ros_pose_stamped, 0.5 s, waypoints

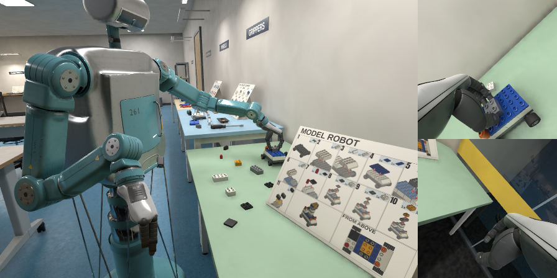R 344 -329 102, 0 0 -100, 71 -70 0, 15, tips 15 26 124, 15 68 125, 7 44 74. L 546 502 77, 1 0 -100, -87 -49 -1, 25, tips 15 -25 124, 25 -64 125, 6 -65 124. Base. Camera 629 -700 458, -33 91 -27, 94 33 -4
right_pose: {position: {x: 0.3435, y: -0.3291, z: 0.1015}, orientation: {x: 0.922, y: 0.388, z: 0.001, w: 0.001}}
right_gripper: {position: 0.0145}
right_thumb: {thumb_x: 0.0149, thumb_y: 0.0261, thumb_z: 0.1242}
right_index: {index_x: 0.0151, index_y: 0.0677, index_z: 0.1251}
right_middle: {middle_x: 0.0067, middle_y: 0.0436, middle_z: 0.0743}
left_pose: {position: {x: 0.5462, y: 0.5025, z: 0.0768}, orientation: {x: -0.862, y: 0.507, z: -0.005, w: 0.001}}
left_gripper: {position: 0.0249}
left_thumb: {thumb_x: 0.0152, thumb_y: -0.0249, thumb_z: 0.1239}
left_index: {index_x: 0.0247, index_y: -0.0644, index_z: 0.1251}
left_middle: {middle_x: 0.0063, middle_y: -0.0651, middle_z: 0.1244}
base: {forward: 0.0000, left: 0.0000, turn_left: 0.000}

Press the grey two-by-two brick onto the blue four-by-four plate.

right_pose: {position: {x: 0.3448, y: -0.3282, z: 0.1017}, orientation: {x: 0.922, y: 0.388, z: 0.000, w: 0.002}}
right_gripper: {position: 0.0141}
right_thumb: {thumb_x: 0.0148, thumb_y: 0.0256, thumb_z: 0.1242}
right_index: {index_x: 0.0148, index_y: 0.0676, index_z: 0.1253}
right_middle: {middle_x: 0.0066, middle_y: 0.0437, middle_z: 0.0745}
left_pose: {position: {x: 0.5455, y: 0.5030, z: 0.0731}, orientation: {x: -0.862, y: 0.507, z: -0.001, w: -0.001}}
left_gripper: {position: 0.0288}
left_thumb: {thumb_x: 0.0150, thumb_y: -0.0223, thumb_z: 0.1242}
left_index: {index_x: 0.0246, index_y: -0.0667, index_z: 0.1252}
left_middle: {middle_x: 0.0060, middle_y: -0.0673, middle_z: 0.1247}
base: {forward: 0.0001, left: 0.0002, turn_left: 0.000}
